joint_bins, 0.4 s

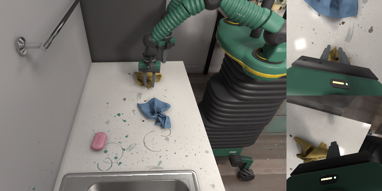R joints -18 44 -6 104 8 32 71, 486 -94 983, 0 0 -100, -90 -44 0, 0. L joints -18 62 -11 74 13 46 85, 584 93 949, 0 1 -100, 99 -16 -1, 32. Torso joints 787. Base. Camera 643 957 1642, -2 -74 -67, -100 3 0

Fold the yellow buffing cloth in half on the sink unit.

128 128 128 128 128 128 128 0 128 133 128 126 129 125 128 74 128 128 128 128
